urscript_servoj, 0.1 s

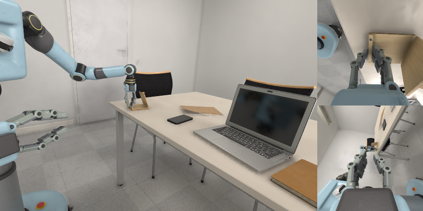R joints 14 30 93 114 -73 1, 500 -199 188, 29 96 -3, 19 -9 -98, 20. L joints 19 45 83 45 -99 -62, 444 532 24, 1 -1 -100, 84 55 0, 10. Torso joints 366. Camera 757 -522 341, -11 96 -27, 99 13 5
servoj([0.2401, 0.5152, 1.6166, 1.9928, -1.2703, 0.0105]) # right
rq_move(206) # right
servoj([0.3286, 0.7940, 1.4527, 0.7852, -1.7330, -1.0750]) # left
rq_move(229) # left
set_torso([0.366])

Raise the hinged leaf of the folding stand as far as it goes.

servoj([0.2417, 0.5140, 1.6156, 1.9916, -1.2714, 0.0112]) # right
servoj([0.4379, 0.7772, 1.2758, 0.7241, -1.7069, -1.3559]) # left
rq_move(240) # left
